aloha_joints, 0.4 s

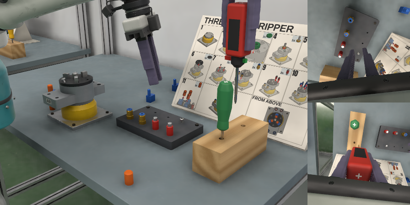R joints 105 37 -85 60 93 -108 10, 568 -314 257, 0 -1 -100, -25 97 -1, 42. L joints 90 1 -84 79 82 -85 31, 486 -100 138, 16 -16 -97, 73 69 0, 23. Torso joints 379. Base. Camera 53 -853 414, 46 81 -37, 86 -50 -3
[1.577, 0.024, -1.458, 1.373, 1.437, -1.489, 0.536, 0.18, 1.834, 0.645, -1.487, 1.050, 1.631, -1.887, 0.167, 0.33, 0.379, 0.000, 0.000, 0.000]

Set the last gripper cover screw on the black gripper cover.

[1.533, -0.145, -1.502, 1.076, 1.396, -1.392, 0.443, 0.18, 1.833, 0.646, -1.487, 1.052, 1.631, -1.886, 0.169, 0.25, 0.380, 0.000, 0.000, 0.000]
